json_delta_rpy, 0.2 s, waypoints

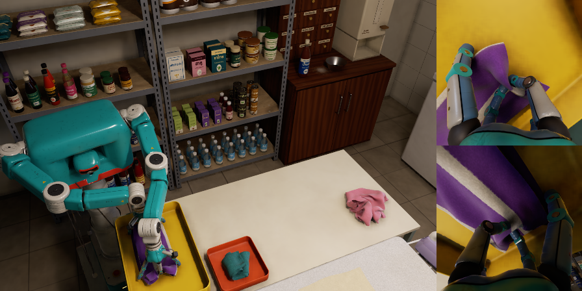R 440 126 30, 1 5 -100, -99 14 0, 2, tips 0 -6 121, 75 0 122, 0 9 121, -76 0 121. L 659 95 24, 23 -3 -97, 96 -14 24, 2, tips 0 7 124, 75 0 122, 0 -8 122, -83 0 119. Base. Camera 1453 -70 1307, -67 37 -64, 50 87 -2

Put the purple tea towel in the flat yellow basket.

{"right": {"position": {"x": -0.9, "y": 0.0, "z": -3.8}, "rotation": {"roll": -0.4, "pitch": 0.0, "yaw": 0.0}, "thumb": {"thumb_x": 0.0, "thumb_y": 8.0, "thumb_z": -5.0}, "index": {"index_x": -0.3, "index_y": 0.0, "index_z": 0.1}, "middle": {"middle_x": 0.0, "middle_y": -12.2, "middle_z": -7.1}, "ring": {"ring_x": 0.3, "ring_y": 0.0, "ring_z": 0.1}}, "left": {"position": {"x": 0.3, "y": 0.2, "z": -0.3}, "grip": 0.00, "thumb": {"thumb_x": 0.0, "thumb_y": -8.8, "thumb_z": -4.9}, "index": {"index_x": 0.2, "index_y": 0.0, "index_z": 0.3}, "middle": {"middle_x": 0.0, "middle_y": 11.4, "middle_z": -6.3}, "ring": {"ring_x": -0.8, "ring_y": 0.0, "ring_z": -0.9}}, "base": {"forward": -0.3, "left": 0.0, "turn_left": 0.0}}
